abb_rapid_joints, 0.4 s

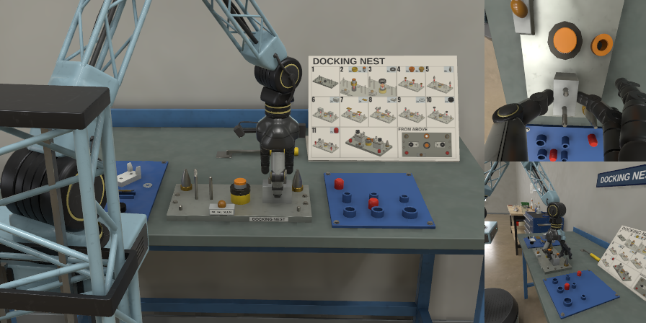R joints 22 30 -16 114 13 37 -51, 549 -333 53, 1 0 -100, 100 10 1, 33, tips 0 -30 175, 30 94 177, 0 27 177, -30 94 176. Torso joints 478. Base. Camera -911 -462 750, 91 13 -40, 14 -99 -1
MoveAbsJ [21.6,30.0,-15.7,114.3,13.2,37.0,-51.4], vmax, fine, tool0;
g_MoveTo 32.8;
Set_thumb [0.0,-29.6,174.9];
Set_index [30.3,94.5,176.7];
Set_middle [0.0,26.5,177.1];
Set_ring [-30.3,94.0,176.2];
Set_torso [478.2];
Set_base [0.0,0.0,0.0];

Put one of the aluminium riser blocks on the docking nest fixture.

g_MoveTo 47.7;
Set_thumb [0.0,-39.1,175.3];
Set_index [30.3,105.5,170.7];
Set_middle [0.0,36.2,177.7];
Set_ring [-30.3,106.0,170.1];
Set_base [-0.2,0.0,0.0];
